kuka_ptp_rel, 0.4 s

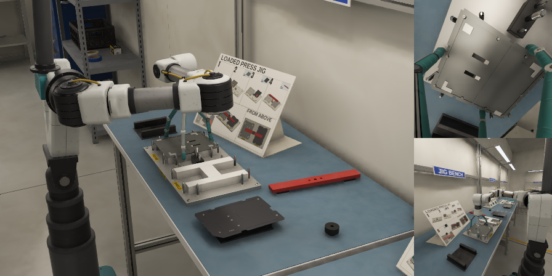R joints 99 30 -94 128 91 -86 -82, 447 -1 886, 0 0 -100, -100 -1 0, 175, tips 0 -91 200, 87 49 197, -87 49 197. Torso joints 290. Base. Camera -158 -1678 1693, 34 85 -40, 92 -39 -3

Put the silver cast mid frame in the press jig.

PTP_REL {A1 1.75, A2 0.15, A3 1.88, A4 0.13, A5 2.87, A6 -1.25, A7 -0.05}
SET_thumb({thumb_x 0.0, thumb_y -6.8, thumb_z -0.9})
SET_index({index_x 16.1, index_y 5.2, index_z -7.2})
SET_middle({middle_x -16.5, middle_y 5.2, middle_z -7.3})
